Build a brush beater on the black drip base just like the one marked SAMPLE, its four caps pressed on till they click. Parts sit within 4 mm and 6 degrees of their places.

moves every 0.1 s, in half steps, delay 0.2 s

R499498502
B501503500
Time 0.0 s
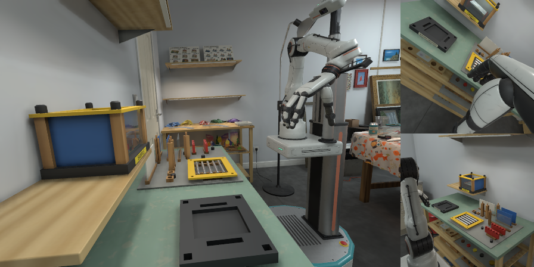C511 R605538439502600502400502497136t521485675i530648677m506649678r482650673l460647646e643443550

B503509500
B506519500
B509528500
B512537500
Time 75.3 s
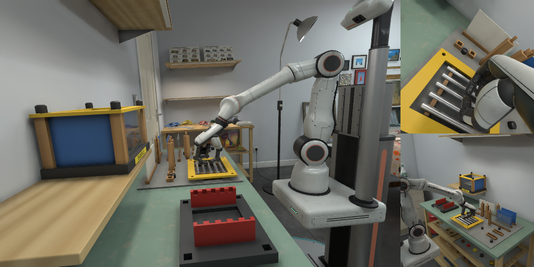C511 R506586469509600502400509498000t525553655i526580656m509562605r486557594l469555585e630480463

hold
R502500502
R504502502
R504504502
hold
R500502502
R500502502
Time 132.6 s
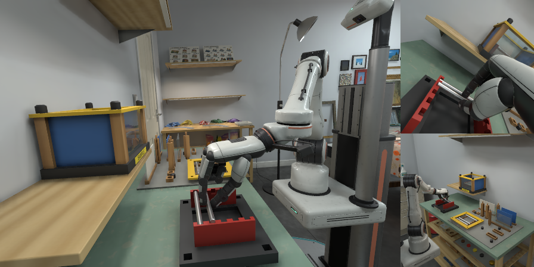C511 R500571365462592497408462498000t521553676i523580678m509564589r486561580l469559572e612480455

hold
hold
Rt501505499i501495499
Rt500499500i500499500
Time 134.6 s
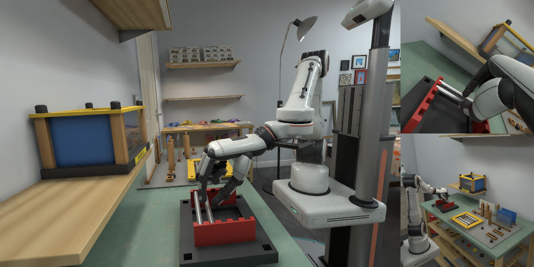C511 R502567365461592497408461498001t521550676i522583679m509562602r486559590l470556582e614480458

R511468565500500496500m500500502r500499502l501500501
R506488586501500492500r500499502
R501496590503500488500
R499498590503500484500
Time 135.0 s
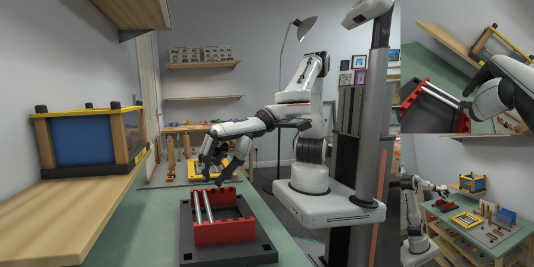C511 R504560378464593497407464497001t521550676i522583679m509561605r486557593l470555584e622480469

R497498590503502482500
R497498592503502482500
R495498593503502482500
R497498590503500482500
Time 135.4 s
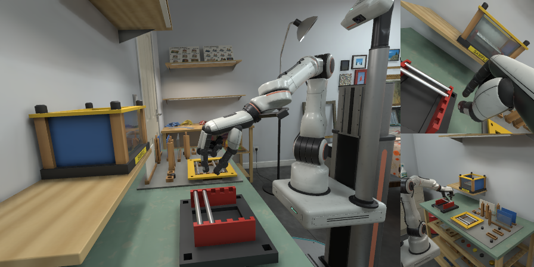C511 R504560398477597499403477497001t521550676i522583679m509561605r486557593l470555584e631481475

R497498590505500480500
R497500592505502480500
R499502592505502482500
R503504590503500482500
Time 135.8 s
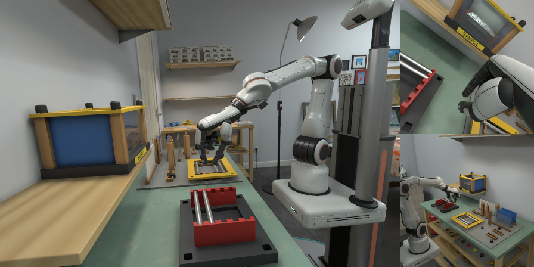C511 R505561417491600500400491497001t521550676i522583679m509561605r486557593l470555584e638482474

R505506588503500480500
R507510588504500478500
R509514588504500478500
R513520587504502478500
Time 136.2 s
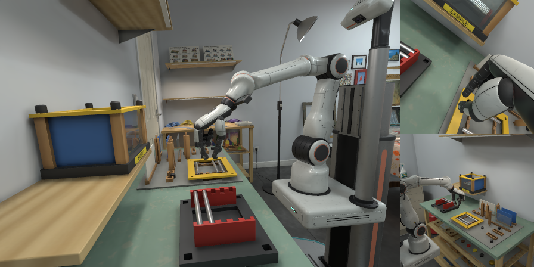C511 R506562437506600501400506497001t521550676i522583679m509561605r486557593l470555584e638482469

R513524587504502478500
R512530585504500478500
R512538583505500482500
R509544572503500486500
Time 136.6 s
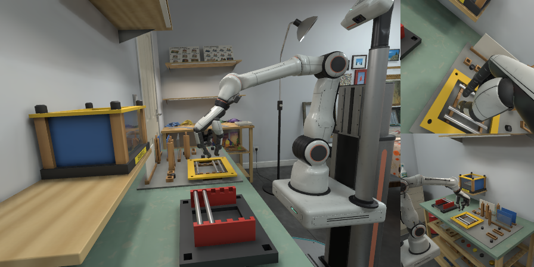C511 R510567455522598502402522498001t521550676i522583679m509561605r486557593l470555584e633481465

R504546554
R501544534
R501536518
R501522508
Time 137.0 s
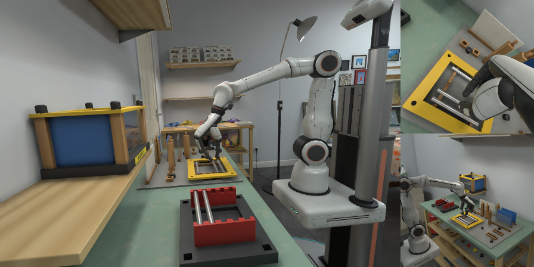C511 R512577468528596502404528498001t521550676i522583679m509561605r486557593l470555584e626480464

R500508504
R500500502502500500500
R502500500
hold
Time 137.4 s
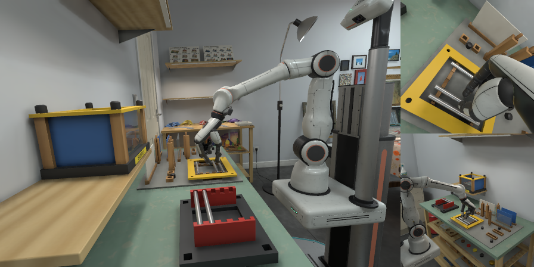C511 R512580469528596503404528498001t521550676i522583679m509561605r486557593l470555584e625480464

R500502500
R500506500500500498500
R500510500500500496500
R500510500500500496500
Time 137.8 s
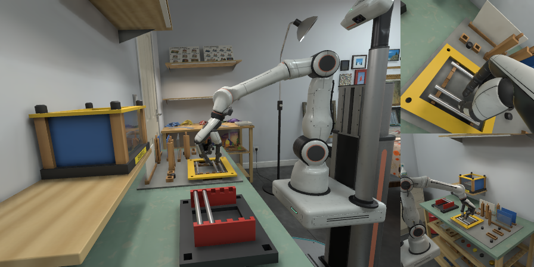C511 R512581469529596503404529498001t521550676i522583679m509561605r486557593l470555584e625480464

R500510498500500496500
R500510498502500496500
R500508500
R500506502
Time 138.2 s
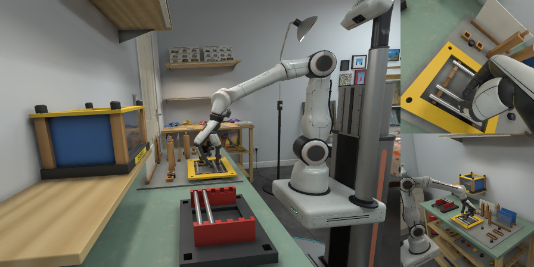C511 R512583468532595503405532498001t521550676i522583679m509561605r486557593l470555584e622480464

hold
R502502500
R502502500
R500502500
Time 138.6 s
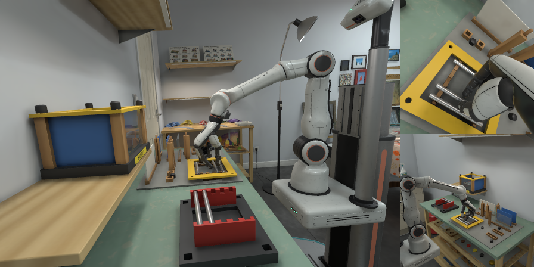C511 R512584468532595504405532498001t521550676i522583679m509561605r486557593l470555584e621480464

R500502500
R500502500
R502502502
R502502502
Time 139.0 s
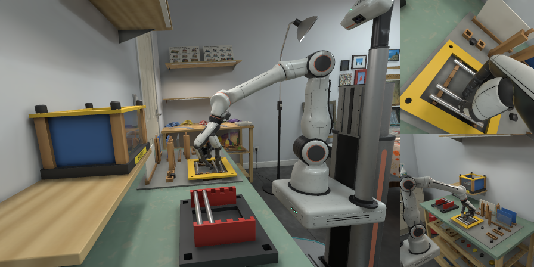C511 R512585468532595504405532498001t521550676i522583679m509561605r486557593l470555584e621480464

hold
R500500500t501500500i500500499
hold
hold
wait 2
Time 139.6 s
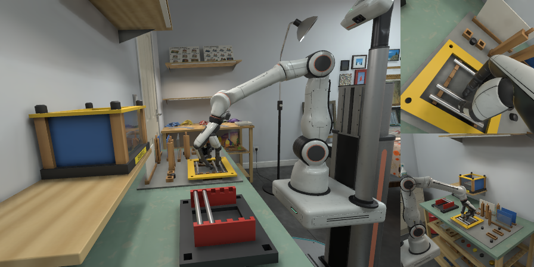C511 R512585468532595504405532498001t521549677i522582678m509562605r486557593l470555584e621480465

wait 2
Ri500497501
hold
Ri501495500
Ri501493500
hold
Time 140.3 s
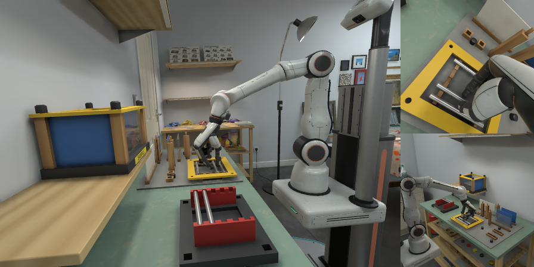C511 R512585468532595504405532498000t522549677i523580679m509562605r486557593l470555584e621480465

Rt500504499i501496498m500500499
Rt500509498i501494497m500500496r500501497l500501497
Rt501512497i502492496m500499495r500500496l501500496
Ri501492497m500500495r500500496l501501496
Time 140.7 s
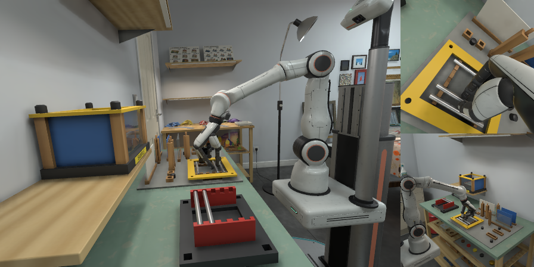C511 R511585468532595504405532498000t522549677i523577679m509562605r486557593l470555584e621480465

Ri501490497m500500495r500500496l501501496
Rm500500496r500500496
Rm500500496r500501496l500501497
Rm500500496r500501496l500501497
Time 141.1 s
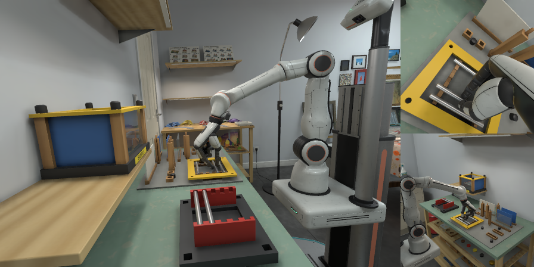C511 R512585468532595504405532498000t522551676i523577678m509561598r486557587l470557579e621480465

Rt501511497m500500496r500501496l500501497
Rm500500496r500501496l500501497
R502502500
Rm500502498r499502498l500501498
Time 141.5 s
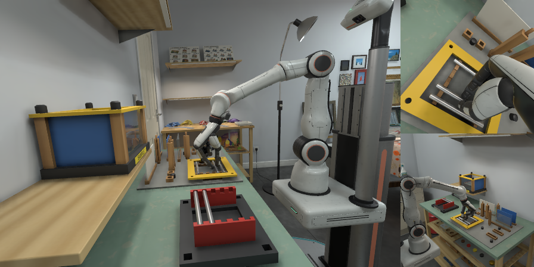C511 R512585468532595504405532498000t522551677i523576678m509562593r486558582l470558575e621480465

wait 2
Rt501510497m500501499r500502499
hold
R502500500
R502498500
R502494500
R502490500
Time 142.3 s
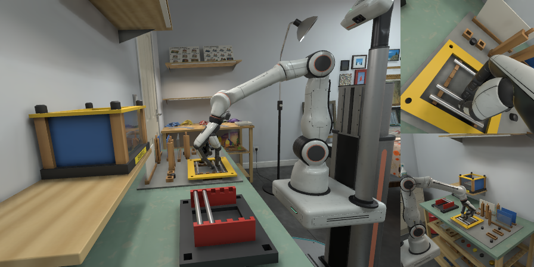C511 R512585468532595504405532498000t521551676i523577678m509564589r486561579l469559572e621480464

R502486500
R504488502t500501500i500497499m500499501r499499501l501500501
R502486502t500502500i501497499m500499503r500499502l501499502
R500486500t500503499i501496498r500499502
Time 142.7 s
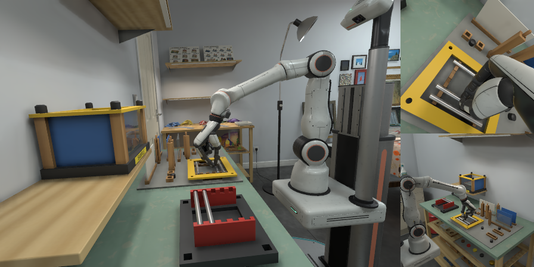C511 R512583468532595504405532498000t522557675i524573677m509564589r486561579l469559572e622480464

R502504500t500501501i500501501m499498515r500497513l501496512
Rt499501501
R500504502
Rt500504500m500501502
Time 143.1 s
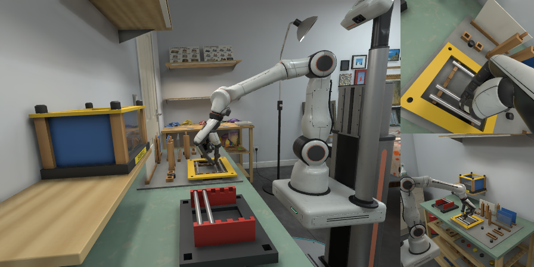C511 R512582468532595504405532498000t522556675i524573678m509562596r486559585l470557577e623480464

Rt500503499i500496499m500501500l500501499
R502496500500500502500i500495499m500500499r500500499
R504484500500500506500t500497499i500501499
R504474500499500508500t500489500i498513501r500499500
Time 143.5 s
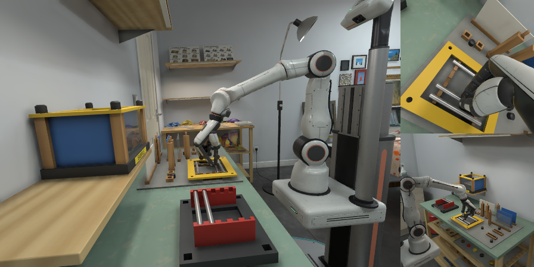C511 R512582468532595504405532498000t521558677i523575679m508562605r486557594l470555585e622480464

R502472502499500510500t500486500i498518501m500500501r500500501l500500501
R502476502499500508500i498516499r500500501
R502486500
hold
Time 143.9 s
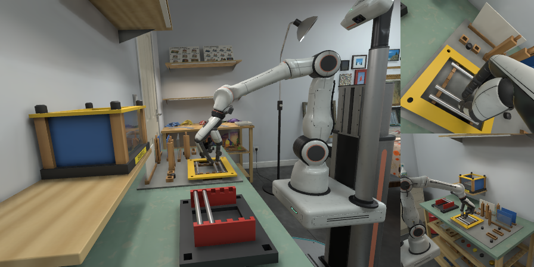C511 R512577469526597503403526498008t521545676i522586679m509562605r486557594l470556584e629480463

hold
R500498500
R500498500500500502500i500502500
Rt500491502i499512502
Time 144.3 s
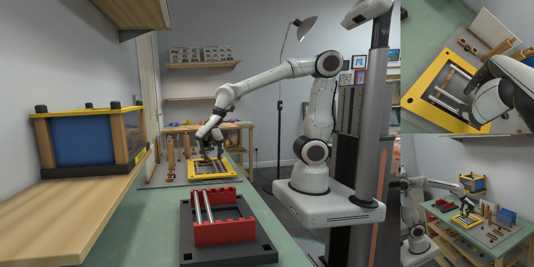C511 R512576468525597503403525498013t521542676i522591678m509562606r486557594l470556585e629480463

Rt500474503i499529503
Rt500456501i499546500
Rt500456497i500542496
Rt501471496i501525495
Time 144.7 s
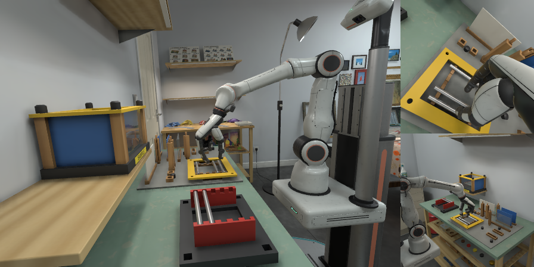C511 R512576468524597503403525498043t521523679i521614681m509562606r486557594l470556585e629480463

Rt500486497
hold
hold
Rt500504501i500496501
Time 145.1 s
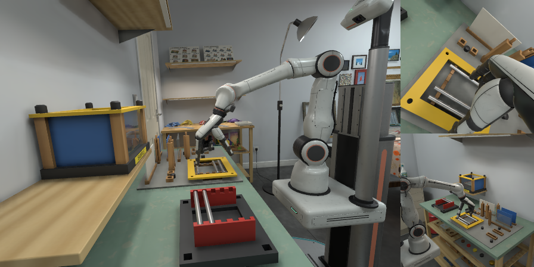C511 R512576468524597503403525498098t521485676i521648676m508562606r486557594l470556585e629480463

Rt500510502i500491502
Rt500514501i500489501
Rt500513500i500488500
Rt500510500i500489500
Rt500510500i500488500
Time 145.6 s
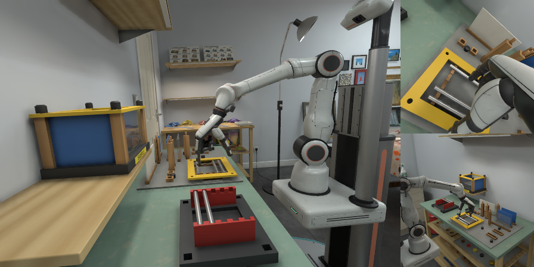C511 R512576468524597503403525498080t521497677i522636678m508562606r486557594l470556585e629480463

Rt500512500i500487500
Rt500510500i500488500
Rt500510500i500488494
Rt500509497i500488487
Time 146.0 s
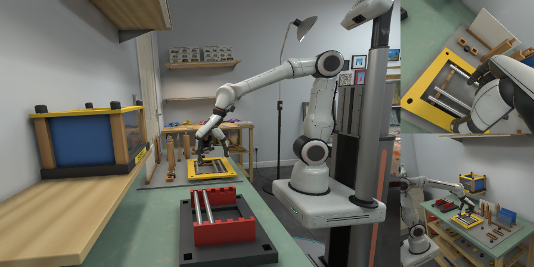C511 R512576468524597503403525498058t521511677i522620678m508562606r486557594l470556585e629480463

Rt500509492i502488480
Rt501510484i502490486
Rt501507486i502490493
Rt500503491i501490499
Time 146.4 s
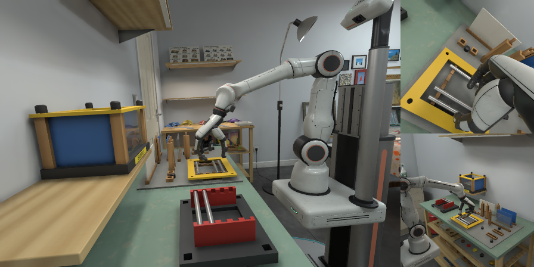C511 R512576468524597503403525498036t522525671i523601660m508562606r486557594l470556585e629480463

Rt501506493i501489500
Rt501511495i501488500
Rt502510497i501494500
Rt501507499i500495499
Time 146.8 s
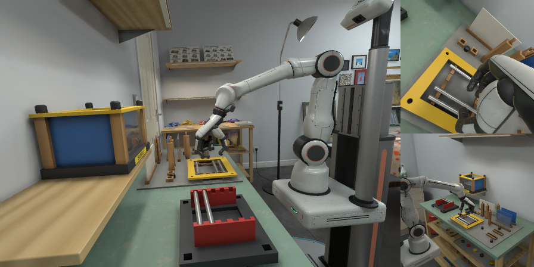C511 R512576468524597503403525498023t523531658i525591657m509561605r486557594l470556585e629480463

Rt500507500
Rt500509500
Rt500499499i500498499
Rt501500498i501496498m500500498r500500498l501500498
